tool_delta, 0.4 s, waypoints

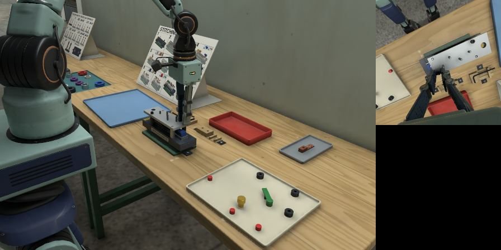R -8 417 898, 0 100 0, -49 0 87, 17. Base. Camera 522, 0 45 90, 100 -1 0

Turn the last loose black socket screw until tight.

R498499499500500427500 B500500500
